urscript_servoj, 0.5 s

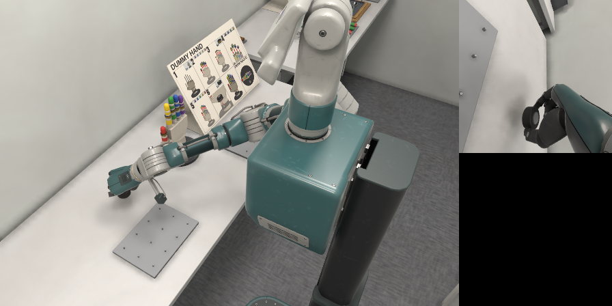R joints 40 24 -67 83 13 -45 1, 614 -13 812, 44 -29 -85, 57 82 1, 24, tips 15 18 124, 15 72 125, 7 44 64, -10 41 57, -21 41 51. Torso joints 775. Base. Camera -84 516 1809, 35 -61 -71, -87 -50 0
servoj([0.7017, 0.4257, -1.1665, 1.4515, 0.2318, -0.7840, 0.0257])
rq_move(191)
set_thumb([0.015, 0.018, 0.124])
set_index([0.015, 0.072, 0.125])
set_middle([0.007, 0.044, 0.064])
set_ring([-0.010, 0.041, 0.057])
set_little([-0.021, 0.041, 0.051])
set_torso([0.775])
set_base([0.000, 0.000, 0.0000])

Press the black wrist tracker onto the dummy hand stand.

servoj([0.6886, 0.6638, -1.1768, 1.7051, 0.3668, -0.7567, -0.0623])
rq_move(229)
set_thumb([0.016, 0.030, 0.122])
set_index([0.016, 0.060, 0.123])
set_middle([0.007, 0.045, 0.063])
set_ring([-0.010, 0.043, 0.055])
set_little([-0.021, 0.042, 0.051])
set_base([0.000, 0.000, 0.0003])
